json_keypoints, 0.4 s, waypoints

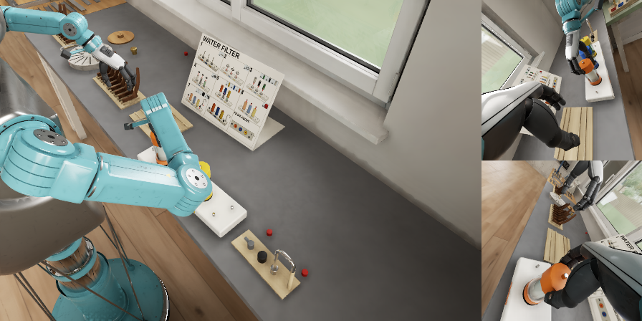R 411 25 151, 0 0 -100, 52 85 0, 50, tips 16 12 124, 23 76 126, 7 76 125. L 422 252 234, 0 0 -100, -58 82 0, 62, tips 15 -8 125, 24 -85 126, 6 -85 126. Base. Camera 2 -773 948, 48 49 -73, 71 -70 0
{"right": {"points": [411.5, 25.2, 271.4, 393.0, -4.2, 151.4, 429.3, 55.1, 151.4], "thumb": [15.9, 11.8, 124.4], "index": [23.3, 76.4, 125.5], "middle": [6.6, 76.3, 125.1]}, "left": {"points": [421.0, 251.8, 354.3, 397.7, 285.8, 234.3, 445.3, 218.6, 234.3], "thumb": [14.7, -7.9, 124.7], "index": [24.0, -85.5, 125.6], "middle": [6.3, -85.3, 125.8]}, "base": [0.0, 0.0, 0.000]}

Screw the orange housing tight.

{"right": {"points": [412.1, 24.8, 269.5, 390.6, 7.3, 149.6, 432.2, 42.9, 149.4], "thumb": [18.8, 40.0, 119.4], "index": [21.6, 63.2, 123.4], "middle": [6.0, 62.8, 121.1]}, "left": {"points": [421.3, 252.1, 354.0, 398.0, 286.1, 234.1, 445.7, 218.8, 234.0], "thumb": [14.8, -8.0, 124.7], "index": [23.8, -86.1, 125.6], "middle": [6.3, -85.5, 125.8]}, "base": [0.0, -0.1, 0.000]}
